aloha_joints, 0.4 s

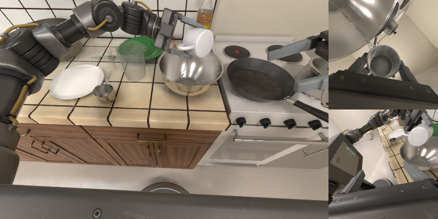R joints 69 69 -20 129 -62 47 -76, 364 -237 275, 2 89 -45, 99 -9 -13, 110. L joints 89 22 -75 85 -33 34 18, 566 -76 221, -15 -96 -25, 48 -29 83, 81. Torso joints 669. Camera 124 3 445, 59 3 -81, 4 -100 0
[1.552, 0.385, -1.315, 1.482, -0.585, 0.589, 0.321, 0.74, 1.201, 1.203, -0.340, 2.257, -1.084, 0.827, -1.328, 1.00, 0.669]

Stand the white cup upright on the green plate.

[1.405, 0.413, -1.174, 1.525, -0.482, 0.527, 0.558, 0.65, 1.202, 1.202, -0.340, 2.257, -1.084, 0.827, -1.327, 1.00, 0.668]
